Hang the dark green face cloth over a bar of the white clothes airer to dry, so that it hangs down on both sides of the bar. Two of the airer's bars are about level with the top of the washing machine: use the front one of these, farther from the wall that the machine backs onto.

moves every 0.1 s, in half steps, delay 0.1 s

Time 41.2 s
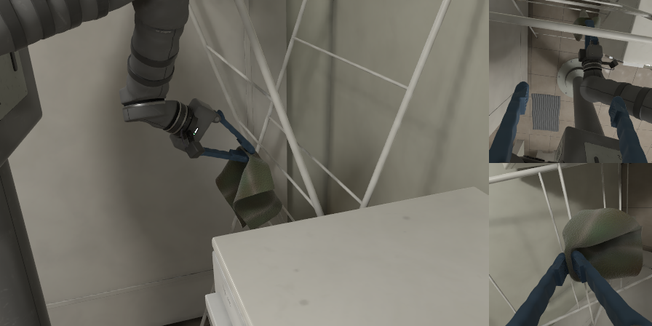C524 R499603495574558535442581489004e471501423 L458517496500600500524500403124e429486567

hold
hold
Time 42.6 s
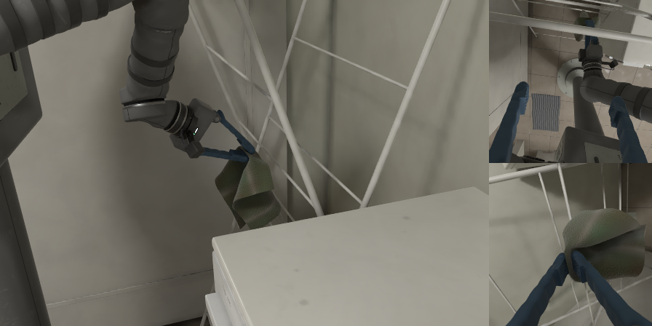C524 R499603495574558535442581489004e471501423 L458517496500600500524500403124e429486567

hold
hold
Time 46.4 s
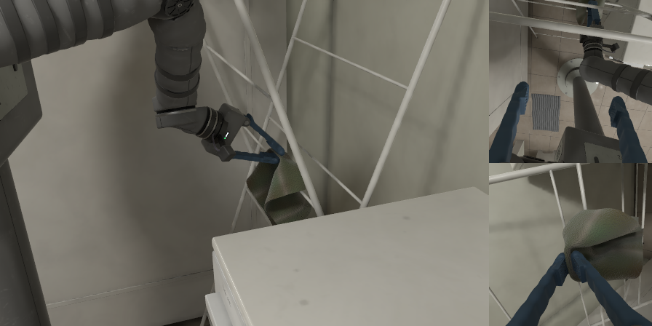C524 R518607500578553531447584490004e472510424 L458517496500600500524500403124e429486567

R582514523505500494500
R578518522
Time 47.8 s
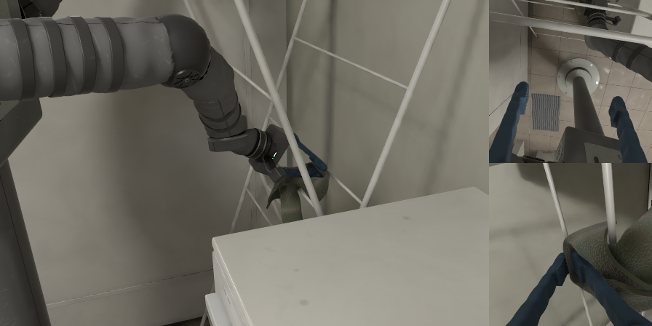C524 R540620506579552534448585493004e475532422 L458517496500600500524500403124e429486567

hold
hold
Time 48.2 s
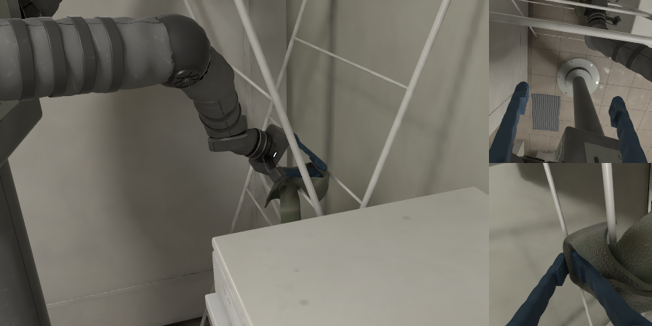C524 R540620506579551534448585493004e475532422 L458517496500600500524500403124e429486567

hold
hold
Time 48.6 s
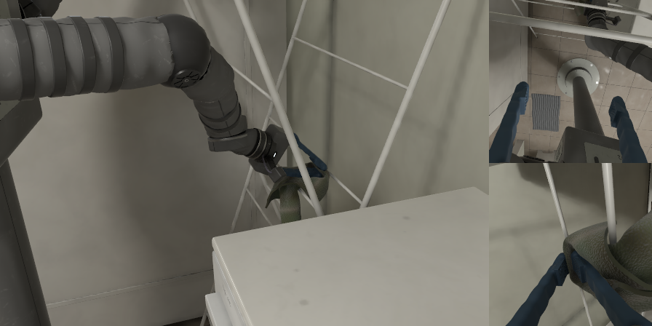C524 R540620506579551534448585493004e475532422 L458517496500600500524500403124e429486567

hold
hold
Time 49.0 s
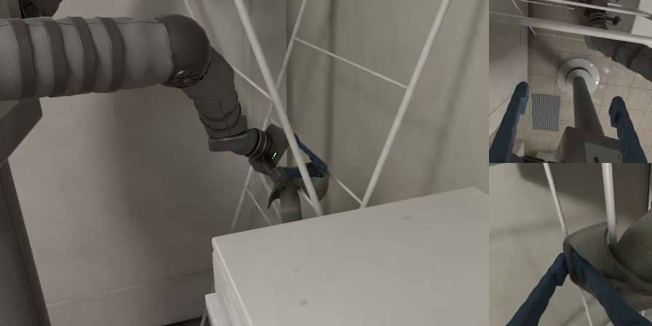C524 R540620506579551534448585493004e475532422 L458517496500600500524500403124e429486567

hold
hold
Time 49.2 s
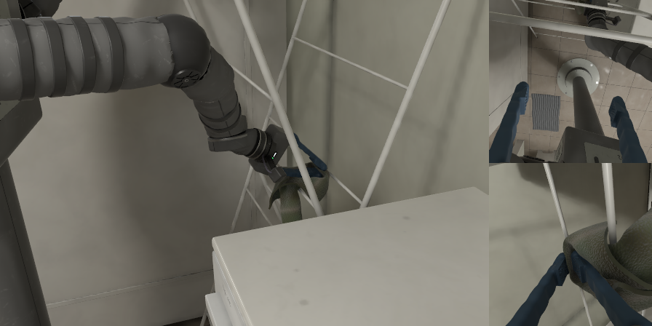C524 R540620506579551534448585493004e475532422 L458517496500600500524500403124e429486567

R500500500500500500510
hold
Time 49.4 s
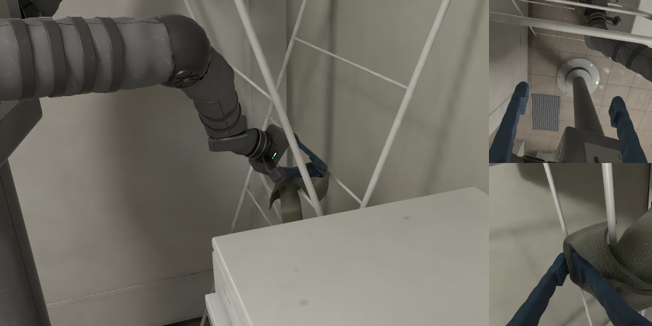C524 R540620506579551534448585493004e475532422 L458517496500600500524500403124e429486567

hold
hold
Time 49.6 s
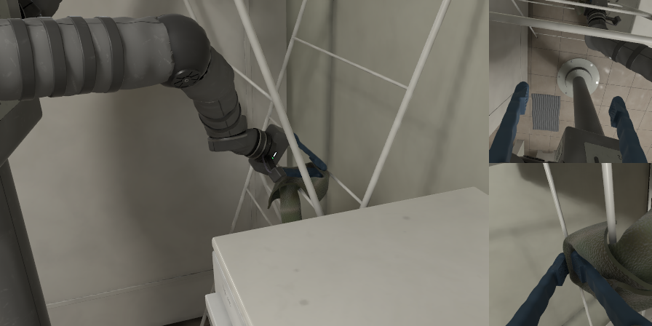C524 R540620506579552534447585493004e475532422 L458517496500600500524500403124e429486567

hold
hold
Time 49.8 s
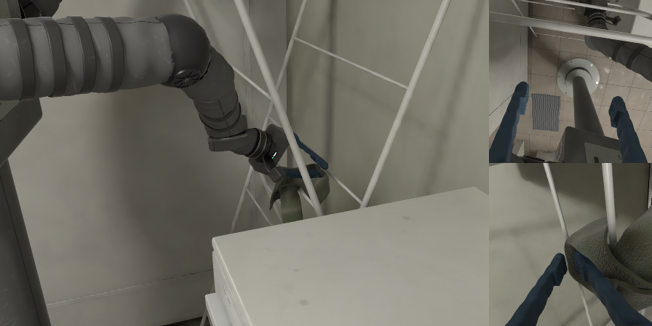C524 R540620506579552534447585493014e475532422 L458517496500600500524500403124e429486567

R500500500500500500516
R502494501
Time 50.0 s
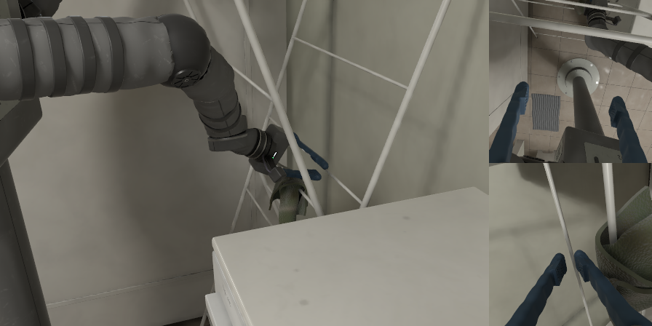C524 R540620506579552534448585493019e475532422 L458517496500600500524500403124e429486567

R506488502500500500513
R509484502
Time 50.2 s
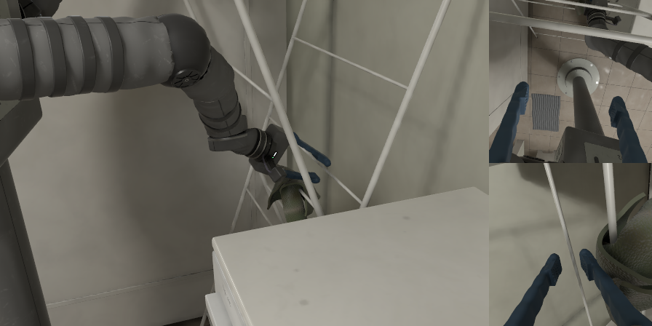C524 R540619506579552534447585493030e475531422 L458517496500600500524500403124e429486567

R510482500e505496491
R503472500500500497500
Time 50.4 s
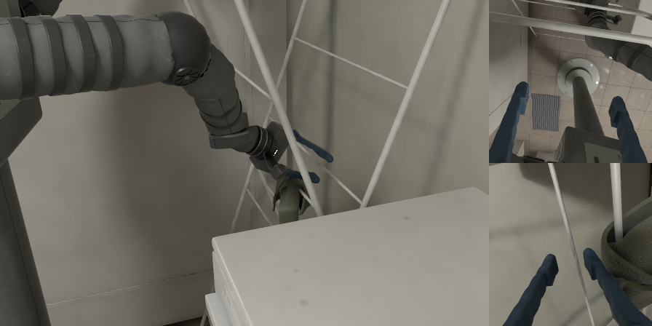C524 R541618506579552534447585493041e475530422 L458517496500600500524500403124e429486567

R494464498498500496500
R475452495498500496500
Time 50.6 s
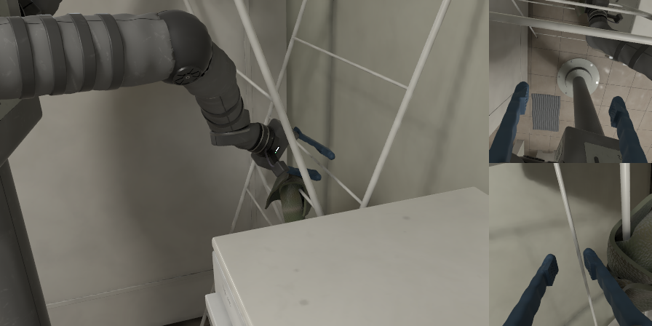C524 R541616506579551534448585493041e475530421 L458517496500600500524500403124e429486567

R459450490497502497500
R437458482496502499500
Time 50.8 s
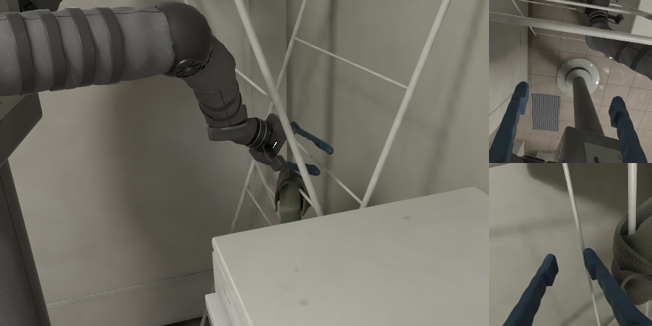C524 R539611506579550534449586492041e476524420 L458517496500600500524500403124e429486567

R424470477496504499503
R410480471496502502500e487438510
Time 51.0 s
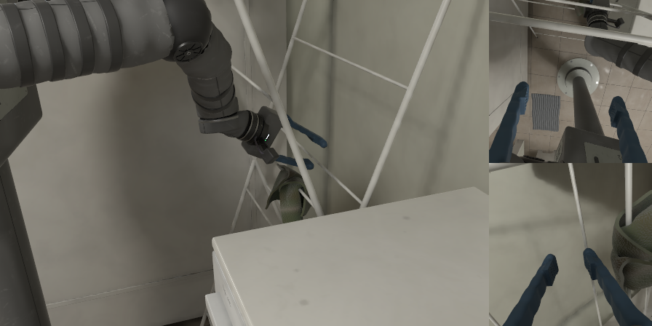C524 R535608505580550533449586492041e476521420 L458517496500600499524500403124e429486567

R401484469496500505507e486436511
R397482465498500506500e482434509
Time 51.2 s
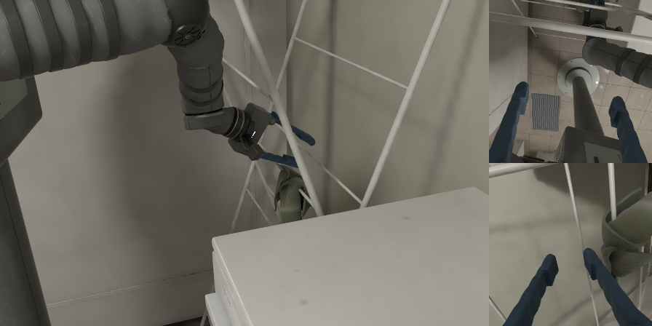C524 R526606502580551532449585491043e474513421 L458517496500600499524500403124e429486567

R392480464498498506506e480434509
R391478463499498507500e477436510
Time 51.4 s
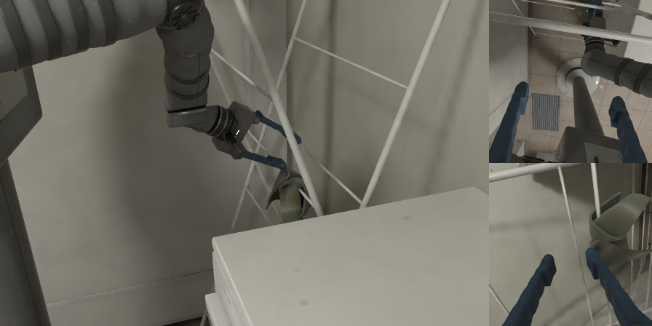C524 R519605500579552532448585490048e474510422 L458517496500600499524499403124e429486567

R394478463499498507505e477440510
R425484472e481458508
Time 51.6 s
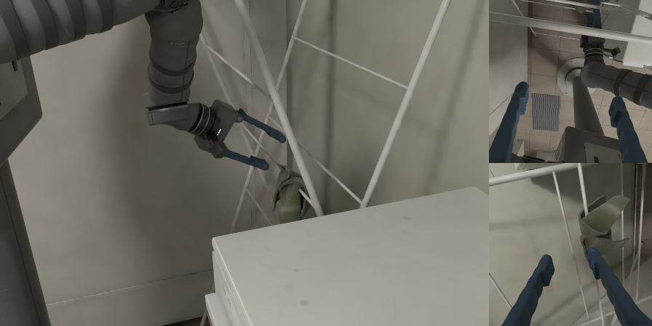C524 R510603497578554533446584490054e472504422 L458517496500600499524499403124e429486567

R459492484e489478504
R488498496499500502500e496492502
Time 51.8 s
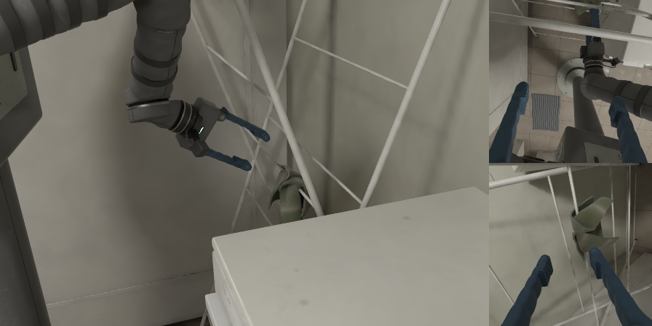C524 R502601494576555533445583489059e470500423 L458517496500600499524499403124e429486567

hold
hold
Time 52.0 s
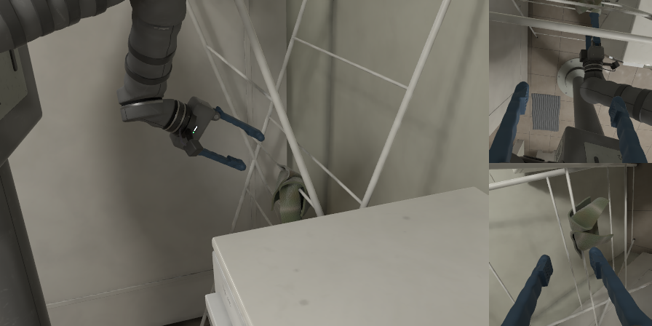C524 R500601493576555533445583489059e470499423 L458517496500600499524500403124e429486567

hold
hold
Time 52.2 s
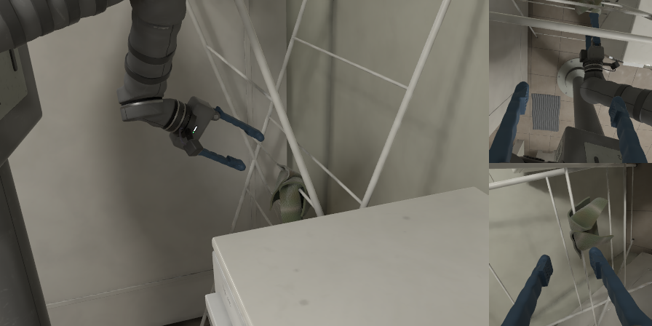C524 R500601493576556533444582489059e470499423 L458517496500600500524500403124e429486567

hold
hold
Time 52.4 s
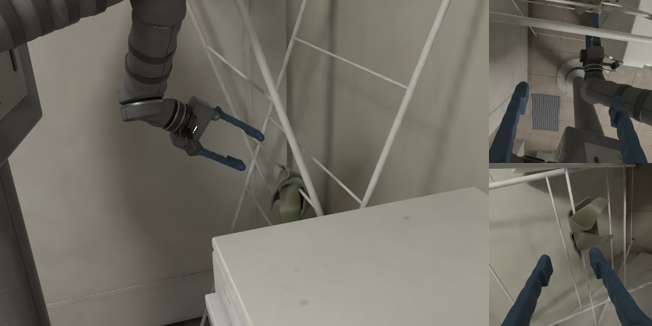C524 R500601493576556533444582489059e470499423 L458517496500600500524500403124e429486567

hold
hold
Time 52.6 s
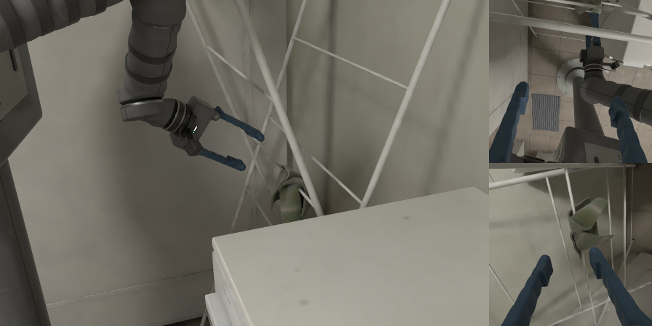C524 R500601493576556533444582489059e470499423 L458517496500600500524500403124e429486567

hold
hold
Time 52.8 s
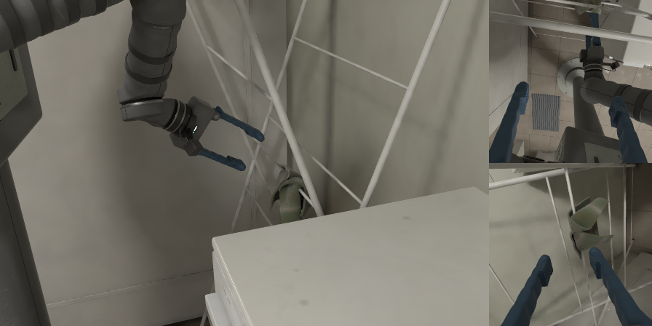C524 R500601493576556533444582489059e470499423 L458517496500600500524500403124e429486567

hold
hold
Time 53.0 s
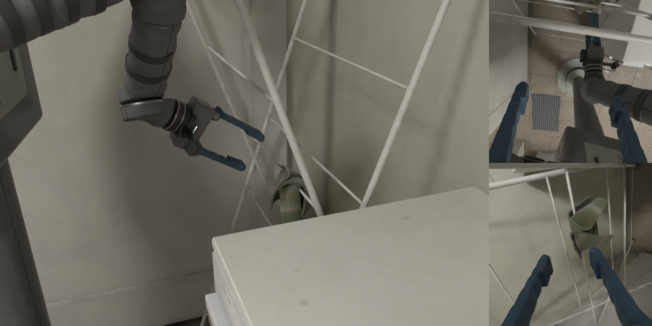C524 R500601493576556533444582489059e470499423 L458517496500600500524500403124e429486567

hold
hold
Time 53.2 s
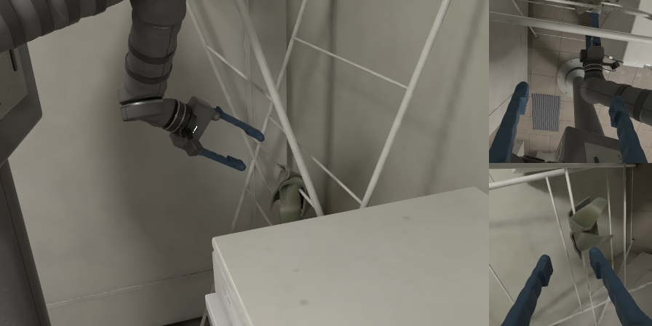C524 R500601493576556533444582489059e470499423 L458517496500600500524500403124e429486567

hold
hold
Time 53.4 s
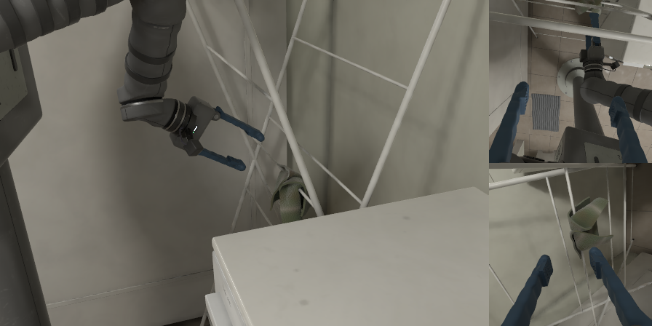C524 R500601493576556533444582489059e470499423 L458517496500600500524500403124e429486567

done
